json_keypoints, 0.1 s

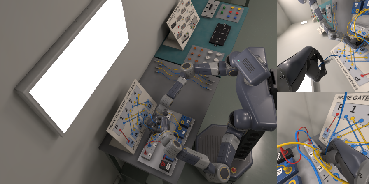R 568 213 91, -17 58 -80, 96 28 0, 0, tips 14 42 125, 18 51 126, 7 45 62, -10 43 56, -22 42 51. L 550 276 388, 82 -39 -42, 43 90 0, 0, tips 17 -36 106, 19 -55 108, 7 -45 62, -10 -43 55, -22 -42 51. Base. Camera 416 885 1633, 16 -53 -83, -98 -14 -11
{"right": {"points": [588.1, 144.1, 186.6, 558.0, 210.6, 90.8, 577.2, 216.2, 90.7], "thumb": [14.2, 42.4, 125.4], "index": [18.2, 51.1, 125.7], "middle": [6.5, 45.3, 62.5], "ring": [-10.0, 43.3, 55.8], "little": [-21.9, 42.1, 50.8]}, "left": {"points": [451.1, 322.5, 438.8, 553.8, 285.0, 388.4, 545.2, 266.9, 388.4], "thumb": [16.9, -35.6, 106.4], "index": [18.6, -54.8, 108.2], "middle": [6.8, -45.0, 62.4], "ring": [-9.7, -43.0, 55.5], "little": [-22.1, -41.7, 50.7]}, "base": [0.0, 0.0, 0.000]}

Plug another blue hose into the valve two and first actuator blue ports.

{"right": {"points": [590.4, 141.4, 189.8, 560.4, 207.9, 94.0, 579.7, 213.5, 94.0], "thumb": [16.5, 58.9, 119.7], "index": [19.6, 34.4, 118.6], "middle": [6.5, 45.0, 63.1], "ring": [-10.2, 43.5, 55.6], "little": [-21.5, 42.1, 50.8]}, "left": {"points": [426.4, 322.6, 389.3, 532.1, 292.2, 340.2, 524.4, 273.8, 339.3], "thumb": [18.1, -43.2, 102.4], "index": [19.5, -47.7, 104.1], "middle": [6.8, -45.1, 63.2], "ring": [-9.8, -43.2, 55.3], "little": [-21.6, -41.2, 51.4]}}
